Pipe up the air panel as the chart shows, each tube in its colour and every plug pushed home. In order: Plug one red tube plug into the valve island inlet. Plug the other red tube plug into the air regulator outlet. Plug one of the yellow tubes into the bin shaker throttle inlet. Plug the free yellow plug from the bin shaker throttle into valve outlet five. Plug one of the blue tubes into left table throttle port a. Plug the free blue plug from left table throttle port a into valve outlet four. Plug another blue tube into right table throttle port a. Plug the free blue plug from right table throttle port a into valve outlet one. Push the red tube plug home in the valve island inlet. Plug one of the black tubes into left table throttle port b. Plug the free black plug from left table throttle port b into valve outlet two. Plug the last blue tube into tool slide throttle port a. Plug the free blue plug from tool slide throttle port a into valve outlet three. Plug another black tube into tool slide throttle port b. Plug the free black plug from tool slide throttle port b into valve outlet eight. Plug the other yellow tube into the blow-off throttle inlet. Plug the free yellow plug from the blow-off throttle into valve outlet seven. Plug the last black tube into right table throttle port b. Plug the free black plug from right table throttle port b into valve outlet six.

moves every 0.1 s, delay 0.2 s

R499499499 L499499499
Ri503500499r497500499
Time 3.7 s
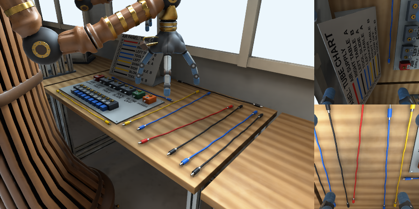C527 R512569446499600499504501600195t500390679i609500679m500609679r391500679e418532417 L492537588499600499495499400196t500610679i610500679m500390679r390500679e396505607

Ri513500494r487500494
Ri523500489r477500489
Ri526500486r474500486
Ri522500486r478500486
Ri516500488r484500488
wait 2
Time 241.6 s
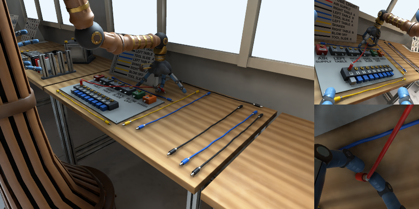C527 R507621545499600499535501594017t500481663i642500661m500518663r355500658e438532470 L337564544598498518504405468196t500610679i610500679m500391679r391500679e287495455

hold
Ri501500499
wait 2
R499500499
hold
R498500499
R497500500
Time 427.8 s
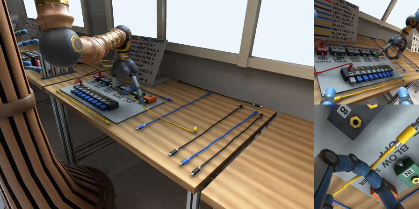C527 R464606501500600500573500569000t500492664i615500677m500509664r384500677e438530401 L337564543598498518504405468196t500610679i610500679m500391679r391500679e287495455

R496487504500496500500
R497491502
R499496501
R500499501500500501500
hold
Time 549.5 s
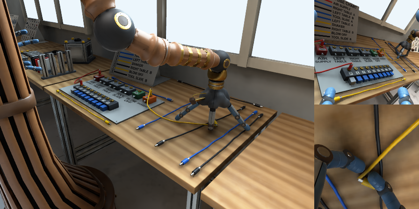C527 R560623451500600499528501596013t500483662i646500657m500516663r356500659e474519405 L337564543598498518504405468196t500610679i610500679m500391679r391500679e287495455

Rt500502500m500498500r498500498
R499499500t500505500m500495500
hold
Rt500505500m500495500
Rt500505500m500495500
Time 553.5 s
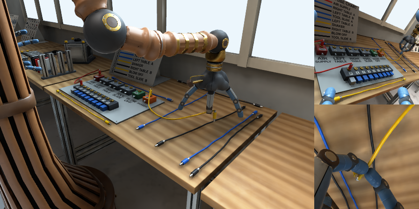C527 R557605452500600500528500596000t500490665i621500674m500509666r379500674e469519399 L337564543598498518504405468196t500610679i610500679m500391679r391500679e287495455

hold
hold
hold
hold
hold
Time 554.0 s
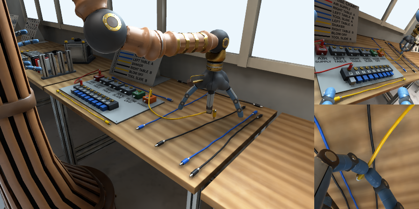C527 R557605452500600499528501596000t500490665i621500674m500509666r379500674e469519399 L337564543598498518504405468196t500610679i610500679m500391679r391500679e287495455

hold
hold
hold
hold
hold
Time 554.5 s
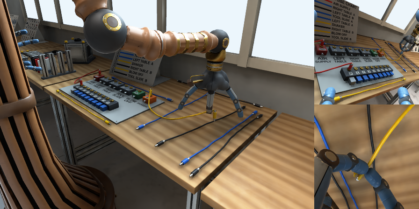C527 R557605452500600500528501596000t500490665i621500674m500509666r379500674e469519399 L337564543598498518504405468196t500610679i610500679m500391679r391500679e287495455

hold
hold
hold
hold
hold
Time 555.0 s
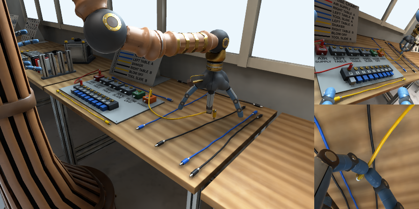C527 R557605452500600499528501596000t500490665i621500674m500509666r379500674e469519399 L337564543598498518504405468196t500610679i610500679m500391679r391500679e287495455

hold
hold
hold
hold
hold
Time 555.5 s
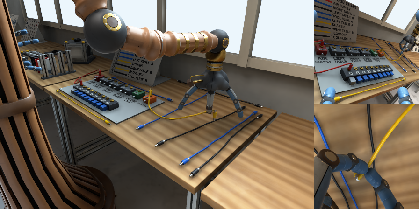C527 R557605452500600500528501596000t500490665i621500674m500509666r379500674e469519399 L337564543598498518504405468196t500610679i610500679m500391679r391500679e287495455

hold
hold
hold
hold
hold
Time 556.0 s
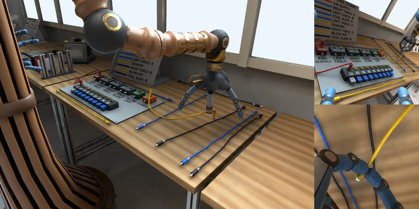C527 R557605452500600500528501596000t500490665i621500674m500509666r379500674e469519399 L337564543598498518504405468196t500610679i610500679m500391679r391500679e287495455

hold
hold
hold
hold
hold
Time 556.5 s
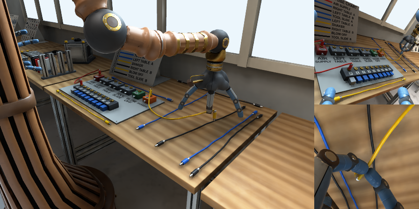C527 R557605452500600500528501596000t500490665i621500674m500509666r379500674e469519399 L337564543598498518504405468196t500610679i610500679m500391679r391500679e287495455

hold
hold
hold
hold
hold
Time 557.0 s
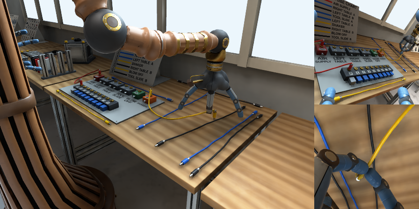C527 R557605452500600500528501596000t500490665i621500674m500509666r379500674e469519399 L337564543598498518504405468196t500610679i610500679m500391679r391500679e287495455

hold
hold
hold
hold
hold
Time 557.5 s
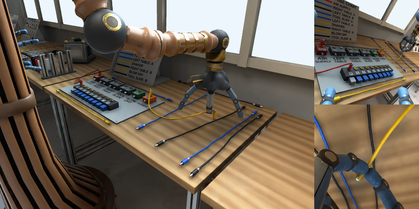C527 R557605452500600500528501596000t500490665i621500674m500509666r379500674e469519399 L337564543598498518504405468196t500610679i610500679m500391679r391500679e287495455

hold
hold
hold
hold
hold
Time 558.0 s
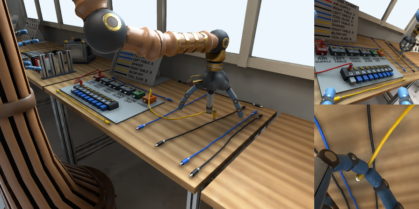C527 R557605452500600500528501596000t500490665i621500674m500509666r379500674e469519399 L337564543598498518504405468196t500610679i610500679m500391679r391500679e287495455

hold
hold
hold
hold
hold
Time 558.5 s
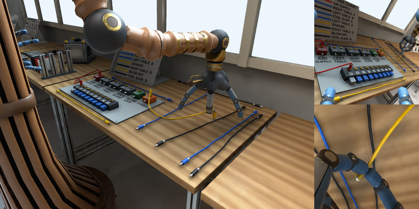C527 R557605452500600500528501596000t500490665i621500674m500509666r379500674e469519399 L337564543598498518504405468196t500610679i610500679m500391679r391500679e287495455

hold
hold
hold
hold
hold
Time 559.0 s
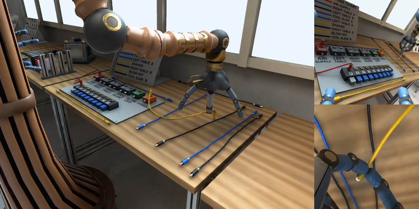C527 R557605452500600500528501596000t500490665i621500674m500509666r379500674e469519399 L337564543598498518504405468196t500610679i610500679m500391679r391500679e287495455

hold
hold
hold
hold
hold
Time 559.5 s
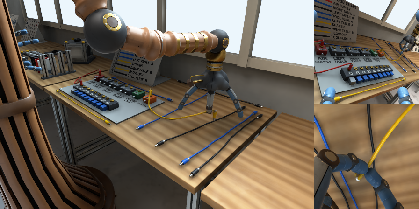C527 R557605452500600500528501596000t500490665i621500674m500509666r379500674e469519399 L337564543598498518504405468196t500610679i610500679m500391679r391500679e287495455

hold
hold
hold
hold
hold
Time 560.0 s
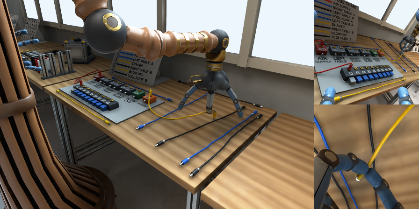C527 R557605452500600500528501596000t500490665i621500674m500509666r379500674e469519399 L337564543598498518504405468196t500610679i610500679m500391679r391500679e287495455

hold
hold
hold
hold
hold
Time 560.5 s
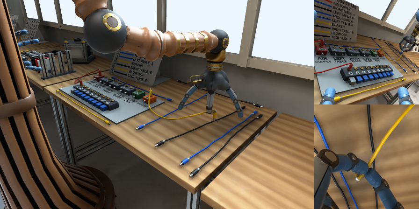C527 R557605452500600500528501596000t500490665i621500674m500509666r379500674e469519399 L337564543598498518504405468196t500610679i610500679m500391679r391500679e287495455

hold
hold
hold
hold
R493493501500497500500
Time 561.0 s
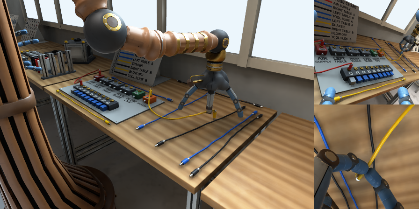C527 R557605452500600499528501596000t500490665i621500674m500509666r379500674e469519399 L337564543598498518504405468196t500610679i610500679m500391679r391500679e287495455

R487486502500492500500e490502494
R481480502500488500500
R477476502500486500500
R476475501500484500500
R475477502500484501500
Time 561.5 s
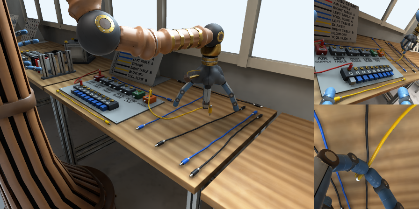C527 R551599453500600500515500599000t500490665i621500674m500509666r379500674e465520396 L337564543598498518504405468196t500610679i610500679m500391679r391500679e287495455

R475480503500484501500
R476483503499484501500
R476485503499484501500
R476487504500484501500
R477489505500484501500
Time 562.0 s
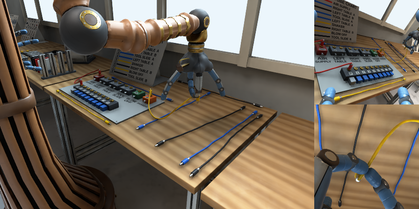C527 R538588454501600499485501599000t500490666i621500674m500509666r379500674e460517386 L337564543598498518504405468196t500610679i610500679m500391679r391500679e287495455

R476490506500484501500
R476490507500484501500
R476490508500484501500
R475491509500484501500
R475492509500485501500
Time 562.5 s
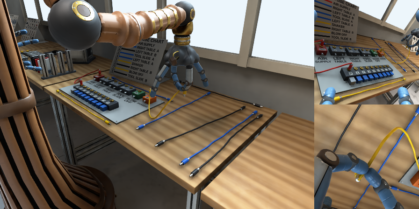C527 R526582457501600499456501590000t500490666i621500674m500509666r379500674e458513378 L337564543598498518504405468196t500610679i610500679m500391679r391500679e287495455

R476493509500485501500
R477493509499484501500
R476494510500484501500
R476496510500484501500
R476498510500484501500
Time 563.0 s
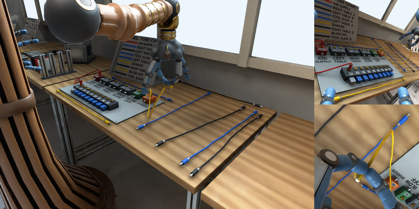C527 R513578462501600499431501573000t500490666i621500674m500509666r379500674e460508373 L337564543598498518504405468196t500610679i610500679m500391679r391500679e287495455

R476499511500484501500
R477500511500485500500
R477500511500485500500
R477500512500484501500
R478501512500484501500
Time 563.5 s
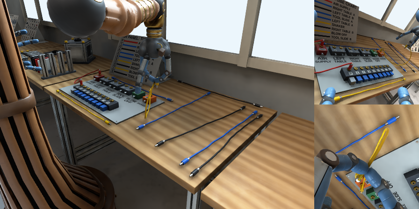C527 R500578467501600499413501549000t500490666i621500674m500509666r379500674e463504370 L337564543598498518504405468196t500610679i610500679m500391679r391500679e287495455

R478502513500484500500
R476503515500484500500
R476503515500485501500
R478503514500486501500
R486502509500491500500
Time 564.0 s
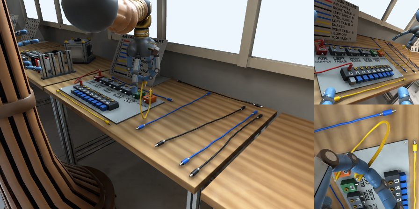C527 R488579474501600499402501520000t500490666i621500674m500509666r379500674e469502372 L337564543598498518504405468196t500610679i610500679m500391679r391500679e287495455

hold
hold
hold
hold
hold
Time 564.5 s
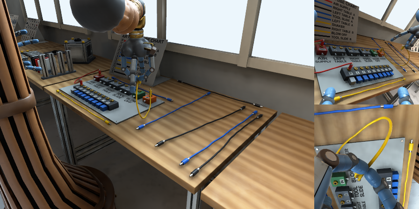C527 R483580477501600500400501510000t500490666i621500674m500509666r379500674e473502374 L337564543598498518504405468196t500610679i610500679m500391679r391500679e287495455

R500500501
hold
R500500501
hold
hold
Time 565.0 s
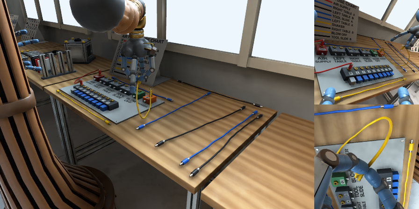C527 R483580477501600500401501510000t500490666i621500674m500509666r379500674e473502374 L337564543598498518504405468196t500610679i610500679m500391679r391500679e287495455

hold
R490502507500493500500
R480504513500486500500
R477504516500484500500r501500500
R478504517500484500500
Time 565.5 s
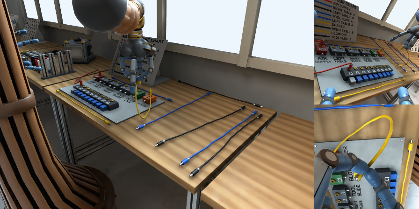C527 R480580479501600500400501503000t500490666i621500674m500509666r379500674e474502375 L337564543598498518504405468196t500610679i610500679m500391679r391500679e287495455

R477504517500484500500
R477505516500484500500
R477506517500485500500
R475508517500485500500e501512520
R474509518500484500500e491518519
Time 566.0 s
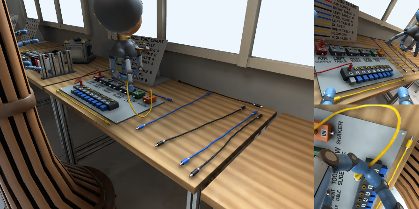C527 R468583488501600500404501473000t500490666i621500674m500509666r380500675e481504384 L337564543598498518504405468196t500610679i610500679m500391679r391500679e287495455

R475510519500484500500e484522519
R475511520500484500500e483522519
R475512520501484500500e481521519
R476512519501485500500e481519519
R477512518500485500500e480517518
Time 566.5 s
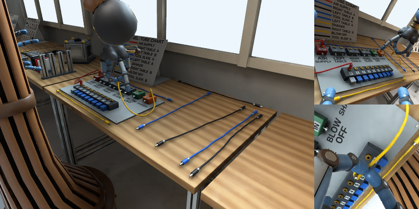C527 R455589499501600500417501445000t500490666i621500674m500509666r380500675e477514396 L337564543598498518504405468196t500610679i610500679m500391679r391500679e287495455

R478511516500485500500e480515516
R480509514500485500500e480514513
R481507513500489500500e480513512
R481506513501492500500e483511512
R481506512501494500500e483510511
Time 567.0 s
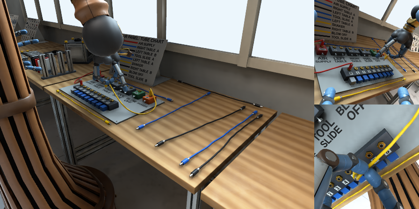C527 R443595507501600500435500424000t500490666i621500674m500509666r380500675e466523405 L337564543598498518504405468196t500610679i610500679m500391679r391500679e287495455

R481505510500494500500e481510510
R484504510500494500500
R486505508500494500500
R490505506500494500500
R495505503500495500500
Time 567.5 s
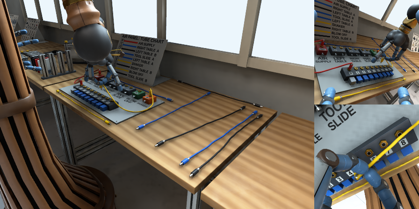C527 R433598514501600500445501416000t500490666i621500674m500509666r380500675e457529411 L337564543598498518504405468196t500610679i610500679m500391679r391500679e287495455

R499506501501497500500
R500506501
R501505500
R501503500500500500500
hold
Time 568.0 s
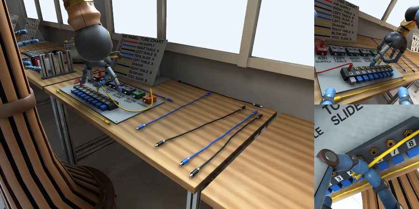C527 R431601515501600501450501413000t500490666i621500674m500509666r380500675e457529414 L337564543598498518504405468196t500610679i610500679m500391679r391500679e287495455

hold
hold
hold
hold
R500501499
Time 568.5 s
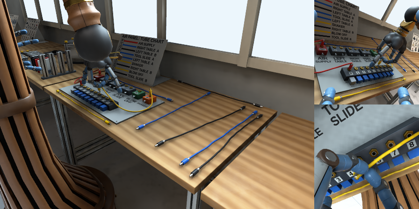C527 R431602515501600501450501413000t500490666i621500674m500509666r380500675e457529414 L337564543598498518504405468196t500610679i610500679m500391679r391500679e287495455

hold
R501500500
hold
hold
hold
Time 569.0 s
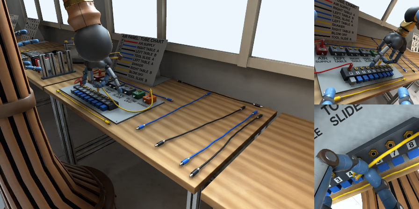C527 R431602515501600501450501413000t500490666i621500674m500509666r380500675e457529413 L337564543598498518504405468196t500610679i610500679m500391679r391500679e287495455

hold
hold
hold
hold
hold
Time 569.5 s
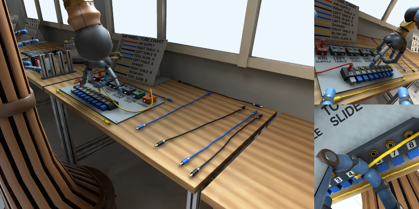C527 R431602515501600501450501413000t500490666i621500674m500509666r380500675e457529413 L337564543598498518504405468196t500610679i610500679m500391679r391500679e287495455

hold
hold
hold
hold
hold
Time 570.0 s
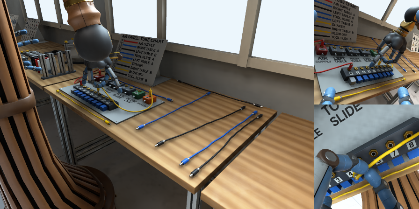C527 R431602515501600501450501413000t500490666i621500674m500509666r380500675e457529413 L337564543598498518504405468196t500610679i610500679m500391679r391500679e287495455

hold
hold
hold
hold
hold
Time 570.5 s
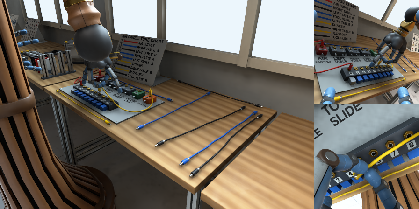C527 R431602515501600501450501413000t500490666i621500674m500509666r380500675e457529413 L337564543598498518504405468196t500610679i610500679m500391679r391500679e287495455

hold
hold
hold
hold
hold
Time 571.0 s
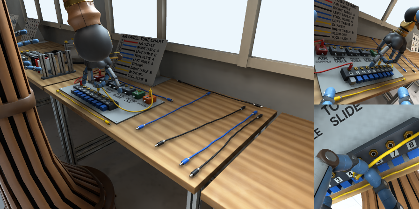C527 R431602515501600501450501413000t500490666i621500674m500509666r380500675e457529413 L337564543598498518504405468196t500610679i610500679m500391679r391500679e287495455

hold
hold
hold
hold
hold
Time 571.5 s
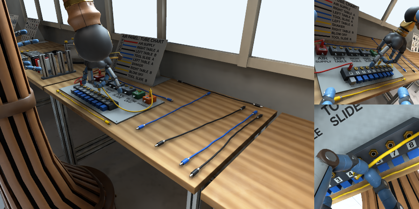C527 R431602515501600501450501413000t500490666i621500674m500509666r380500675e457529413 L337564543598498518504405468196t500610679i610500679m500391679r391500679e287495455

hold
hold
hold
hold
hold
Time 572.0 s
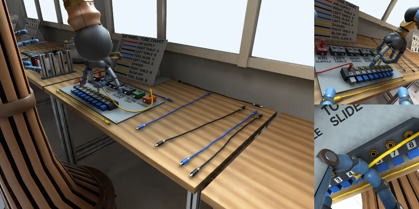C527 R431602515501600501450501413000t500490666i621500674m500509666r380500675e457529413 L337564543598498518504405468196t500610679i610500679m500391679r391500679e287495455

hold
hold
hold
hold
hold
